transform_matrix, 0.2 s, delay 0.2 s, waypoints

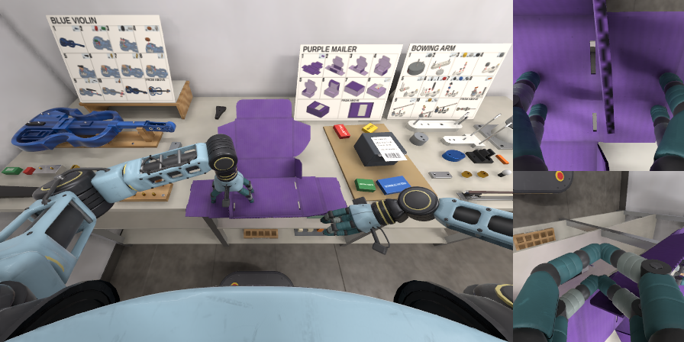R 282 -214 23, -1 71 -71, -1 71 71, 0, tips 19 -3 130, 19 6 131, -19 4 131, -19 -5 131. L 390 80 14, 1 -1 -100, -1 100 -1, 112, tips 19 65 131, 19 -63 131, -19 -63 132, -19 64 131. Base. Head 0 55. Camera 121 -1 540, 57 0 -82, 0 -100 0
right matrix: -1.000 -0.008 -0.009 0.282 -0.012 0.708 0.707 -0.214 0.001 0.707 -0.708 0.023; gripper: 0.000; thumb: 0.019 -0.003 0.130; index: 0.019 0.006 0.131; middle: -0.019 0.004 0.131; ring: -0.019 -0.005 0.131
left matrix: -1.000 -0.011 0.009 0.390 -0.011 1.000 -0.007 0.080 -0.009 -0.007 -1.000 0.014; gripper: 0.112; thumb: 0.019 0.065 0.131; index: 0.019 -0.063 0.131; middle: -0.019 -0.063 0.132; ring: -0.019 0.064 0.131
base: 0.000 0.000 0.000
head: 0.001 0.959

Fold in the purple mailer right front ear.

right matrix: -1.000 -0.006 -0.009 0.342 -0.011 0.708 0.706 -0.194 0.002 0.706 -0.708 0.033; thumb: 0.019 0.018 0.117; index: 0.019 -0.025 0.108; middle: -0.019 -0.029 0.107; ring: -0.019 0.029 0.106
left matrix: -1.000 -0.005 0.000 0.389 -0.005 1.000 -0.014 0.081 0.000 -0.014 -1.000 0.004; gripper: 0.109; thumb: 0.019 0.062 0.132; index: 0.019 -0.062 0.132; ring: -0.019 0.062 0.132
head: 0.008 0.954
